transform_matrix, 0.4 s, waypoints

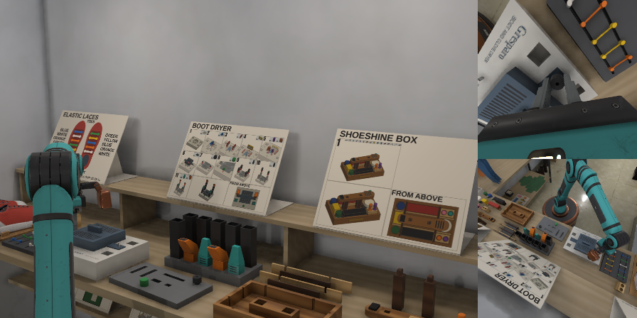R 766 390 867, 0 1 -100, 75 66 1, 26. Camera -791 -626 1461, 95 25 -19, 26 -97 0
matrix: -0.658 0.753 0.003 0.766 0.753 0.658 0.005 0.390 0.002 0.006 -1.000 0.867; gripper: 0.026

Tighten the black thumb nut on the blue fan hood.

matrix: -0.461 0.887 -0.003 0.766 0.887 0.461 -0.001 0.389 0.001 -0.003 -1.000 0.867; gripper: 0.019
